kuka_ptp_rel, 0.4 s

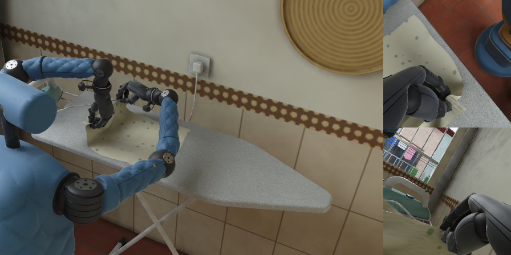R joints 92 19 -53 56 124 -61 -51, 703 -12 964, -1 66 -75, 25 73 64, 0, tips 17 47 120, 25 61 126, 6 62 126, -13 52 121. L joints 129 1 -91 73 111 -101 -17, 512 4 973, 0 66 -75, 0 75 66, 0, tips 16 -52 121, 25 -66 123, 6 -62 126, -14 -59 121. Torso joints 176. Camera -645 -861 1930, 77 31 -56, 42 -91 7

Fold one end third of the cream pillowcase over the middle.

R: PTP_REL {A1 -1.05, A2 5.37, A3 -0.02, A4 0.47, A5 2.78, A6 -3.70, A7 -3.30}
L: PTP_REL {A1 -1.48, A2 -9.97, A3 -0.20, A4 -10.86, A5 -1.71, A6 -0.12, A7 -1.57}
